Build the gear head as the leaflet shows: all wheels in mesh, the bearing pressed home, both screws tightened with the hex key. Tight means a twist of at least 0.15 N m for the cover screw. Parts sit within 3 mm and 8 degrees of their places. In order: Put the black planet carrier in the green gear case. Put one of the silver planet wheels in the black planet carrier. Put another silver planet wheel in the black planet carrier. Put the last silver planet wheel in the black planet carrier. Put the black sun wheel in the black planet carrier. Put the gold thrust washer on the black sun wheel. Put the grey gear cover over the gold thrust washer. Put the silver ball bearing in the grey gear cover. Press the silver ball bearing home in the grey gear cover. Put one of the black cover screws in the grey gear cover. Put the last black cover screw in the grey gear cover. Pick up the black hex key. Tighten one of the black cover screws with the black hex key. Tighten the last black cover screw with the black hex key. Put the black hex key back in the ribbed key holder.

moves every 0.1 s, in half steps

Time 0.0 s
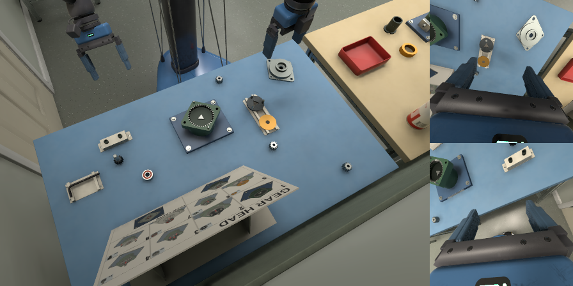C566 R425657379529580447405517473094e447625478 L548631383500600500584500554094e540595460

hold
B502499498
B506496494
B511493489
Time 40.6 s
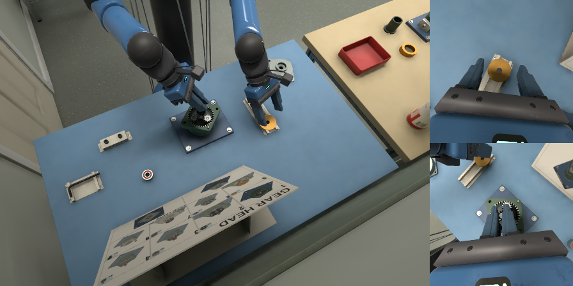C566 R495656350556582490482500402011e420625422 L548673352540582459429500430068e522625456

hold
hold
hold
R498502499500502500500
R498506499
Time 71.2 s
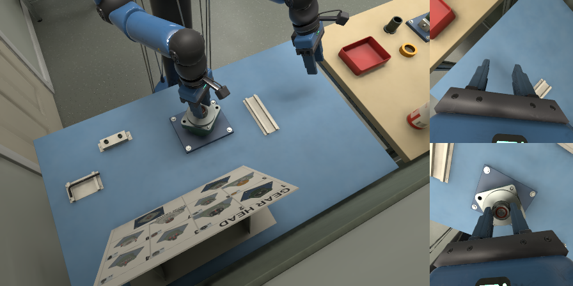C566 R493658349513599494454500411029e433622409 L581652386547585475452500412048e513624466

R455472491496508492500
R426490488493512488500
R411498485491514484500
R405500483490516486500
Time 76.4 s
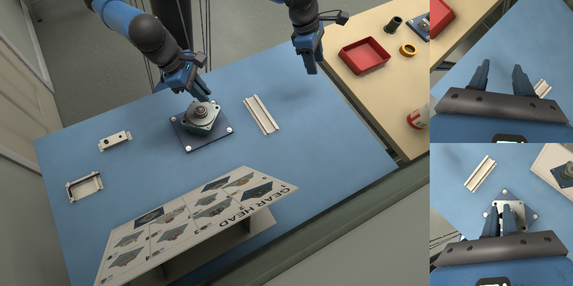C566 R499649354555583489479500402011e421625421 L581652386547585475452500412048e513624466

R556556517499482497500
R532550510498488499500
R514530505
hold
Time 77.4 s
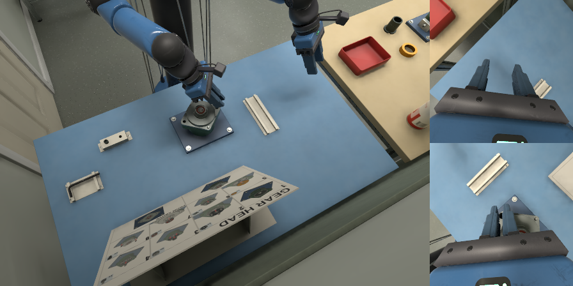C566 R507659356556583494489500401012e423625419 L581652386547585475452500412048e513624466

hold
R500500500
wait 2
R499502502
R498504503
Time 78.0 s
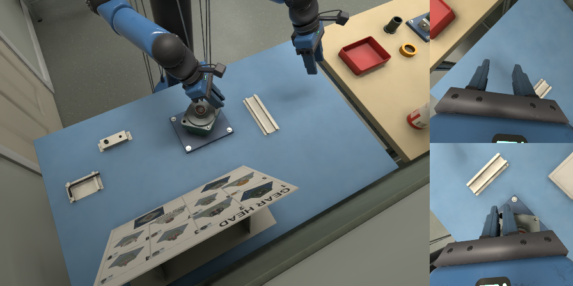C566 R507660356556583494489500401012e423625419 L581652386547585475452500412048e513624466

R498506503
R499508502
R500510500
R500510500
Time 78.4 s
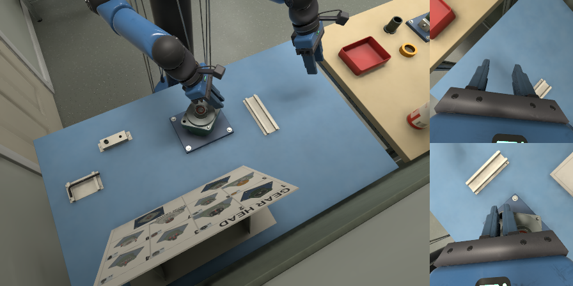C566 R507662356556583494489500401012e422625420 L581652386547585475452500412048e513624466

hold
hold
hold
R500502500
R500502500500500500510
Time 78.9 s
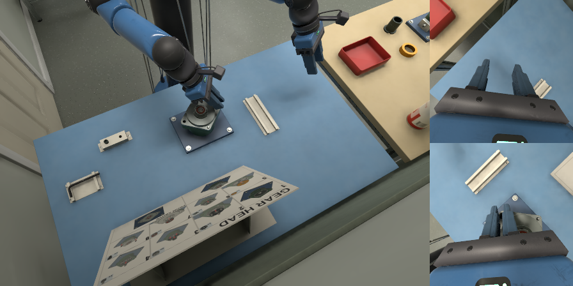C566 R507663356556583494489500401012e422625420 L581652386547585475452500412048e513624466

R500502500500500500506
hold
hold
R500496500
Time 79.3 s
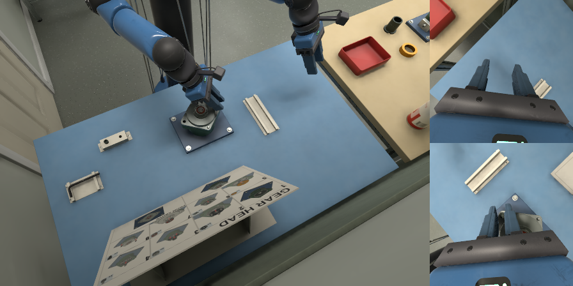C566 R507663356556583494489500401018e422625420 L581652386547585475452500412048e513624466

R494476498500502500500
R482456495500504500508
R456452487500510500500
R430458479500518500500
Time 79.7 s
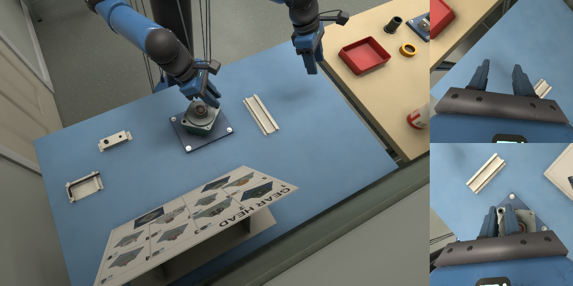C566 R502655355556583491485500401018e421625421 L581652386547585475452500412048e513624466

R410470475500522500500
R402482474500522500500
R398492472500522500500
R398498472500522500500
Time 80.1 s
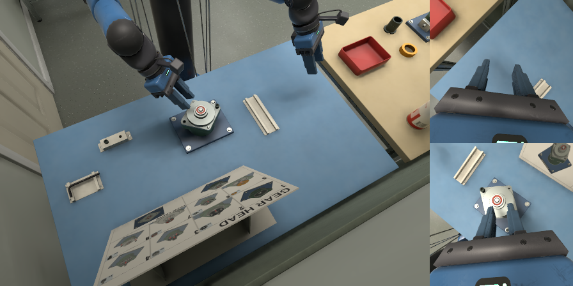C566 R481651349554582482468500405026e416625428 L581652386547585475452500412048e513624466

R398500472500522500500
R399500470502522501500
R399502470501522503500
R397506470499522502500
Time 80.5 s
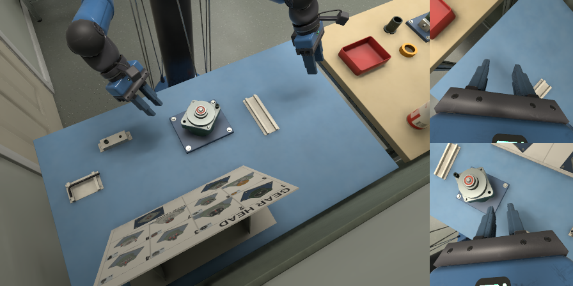C566 R459650343550582474453501412026e416625433 L581652386547585475452500412048e513624466

R398512472499524502500
R400520473499524502500
R403532472500524500500
R409546474500526500500
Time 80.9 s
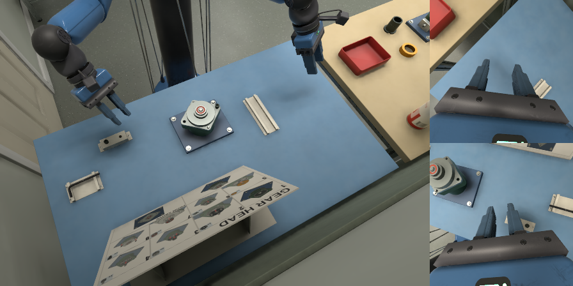C566 R437655337545582465439501421026e418625435 L581652386547585475452500412048e513624466

R419560476499526502500
R430570481501524503500
R449564487501520503500
R465552491499514502500
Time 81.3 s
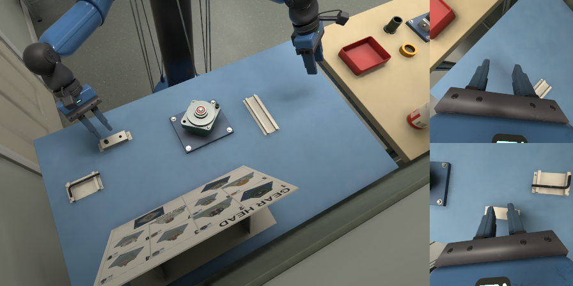C566 R422668333538582458426501433026e420625435 L581652386547585475452500412048e513624466

R483530496
hold
hold
R500500500
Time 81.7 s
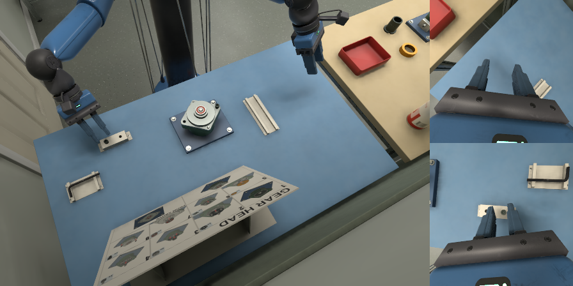C566 R420672332537582457424500435026e420625435 L581652386547585475452500412048e513624466

R501504498
R503516492500502500500
R505530489
R504532491
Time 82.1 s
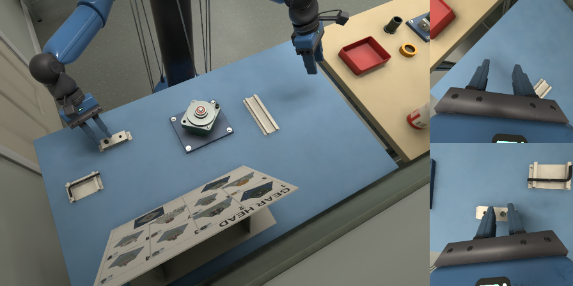C566 R421675331537582457424500436026e420625434 L581652386547585475452500412048e513624466

R502526497
R500514500
hold
hold
